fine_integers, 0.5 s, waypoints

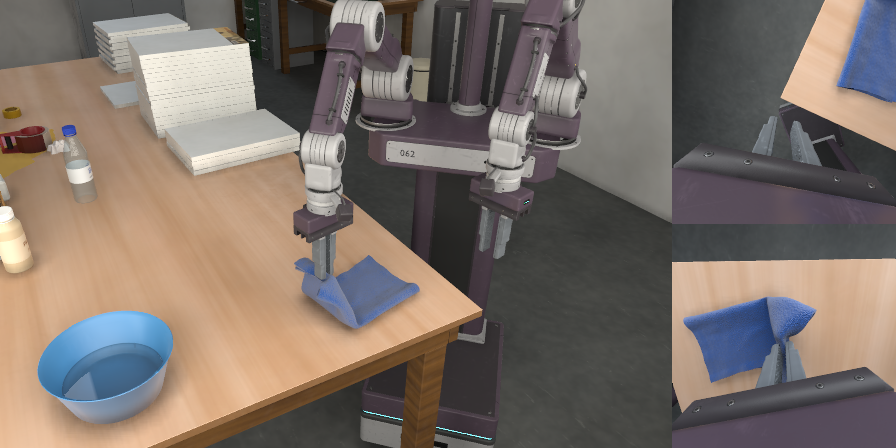R 484 -219 862, 1 -1 -100, 84 -54 1, 9. L 358 98 892, 0 0 -100, -55 -84 0, 24. Camera 1392 63 1546, -82 -23 -52, -27 96 0
48438,-21903,86239,27499,14975,100,882,35797,9791,89153,-30085,8986,36,2380

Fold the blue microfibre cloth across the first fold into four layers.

47422,-21311,86958,27570,15031,-27,753,35833,9778,89137,-30079,8983,27,2380
